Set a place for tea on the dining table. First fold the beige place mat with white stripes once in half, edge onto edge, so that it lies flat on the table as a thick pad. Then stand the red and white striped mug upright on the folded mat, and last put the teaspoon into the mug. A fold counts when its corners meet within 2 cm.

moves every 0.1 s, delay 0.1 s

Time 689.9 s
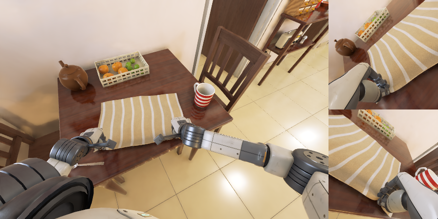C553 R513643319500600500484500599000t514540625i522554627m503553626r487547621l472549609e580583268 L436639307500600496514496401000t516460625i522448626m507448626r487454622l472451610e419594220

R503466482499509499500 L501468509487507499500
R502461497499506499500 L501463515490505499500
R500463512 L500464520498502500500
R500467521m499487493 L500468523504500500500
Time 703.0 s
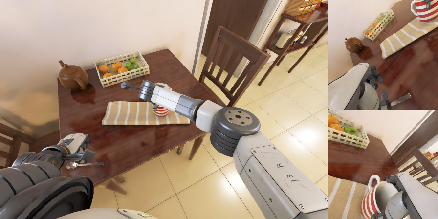C553 R494628356502600507531493595077t515503625i521594626m504596625r487594622l473592608e536567285 L427632297500600500516500401011t517472606i518435608m506456574r490460566l479461560e424585206

hold
R500500500t499526498i500490501m500491500
Rt499511500i500496500m500496500r500498500
R500499500t500499500i500501500m500501500r500501500l500501500
R500498500t500497500i500503500m500503500r500503500l500503499
R500493500t500496500i500505501m500505500r500505500l500505498
R500486500t500487498i499507500m500509500r500509500l500510496e504497501
R501477499t500487498i499508498l500508496
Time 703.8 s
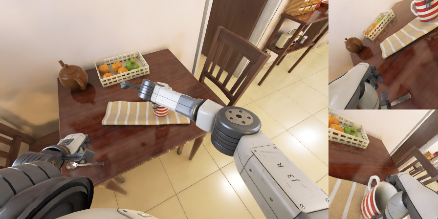C553 R496629353502600507533493594087t515498624i522600626m504600625r487598622l473595607e538569282 L429635296500600500515500401011t517472606i518435608m506456574r490460566l479461560e425588204

R504472498t500491499r500506500l499507496
R515469493i500503499r500504500l499505497
R526472487
R536480482t500501500l499504498
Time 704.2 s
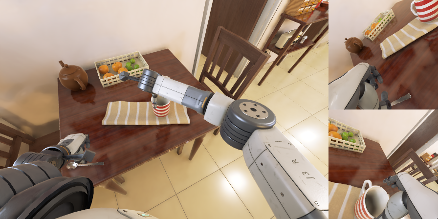C553 R498614354502600507531493595096t515487623i521604625m504606625r487606622l473601604e548561287 L427632297500600500516500401011t517472606i518435608m506456574r490460566l479461560e424585206

R542489480
R544494479e549501489
R543496479
R544496478
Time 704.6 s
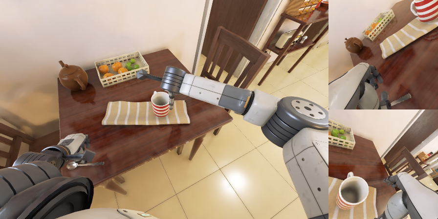C553 R516609345502600507531493595096t515488623i521605624m504606625r487607622l472604602e569560283 L427632297500600500516500401011t517472606i518435608m506456574r490460566l479461560e424585206

R543495479
R541495480
R537495482
R531496485
